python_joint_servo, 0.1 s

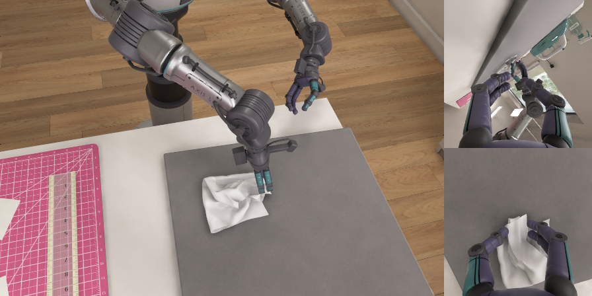R joints 113 34 34 53 -48 -56 52, 479 -317 894, 26 0 -97, 62 -76 17, 23, tips 0 -17 96, 8 16 96, -8 17 97. L joints 73 1 103 47 132 34 -24, 466 -133 921, 23 -93 -29, 74 -3 67, 18, tips 0 15 96, 8 -14 97, -8 -14 97. Torso joints 274. Camera 583 -679 1510, -28 51 -82, 85 52 3
right.servo_j([1.965, 0.596, 0.597, 0.929, -0.838, -0.977, 0.913])
right.gripper.move(0.023)
right.move_thumb(0.000, -0.017, 0.096)
right.move_index(0.008, 0.016, 0.096)
right.move_middle(-0.008, 0.017, 0.097)
left.servo_j([1.271, 0.015, 1.805, 0.812, 2.299, 0.600, -0.411])
left.gripper.move(0.018)
left.move_thumb(0.000, 0.015, 0.096)
left.move_index(0.008, -0.014, 0.097)
left.move_middle(-0.008, -0.014, 0.097)
torso.move(0.274)

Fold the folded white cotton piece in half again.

right.servo_j([1.884, 0.576, 0.659, 0.792, -0.779, -1.074, 0.755])
right.move_thumb(0.000, -0.018, 0.096)
right.move_index(0.008, 0.017, 0.097)
left.move_thumb(0.000, 0.015, 0.097)
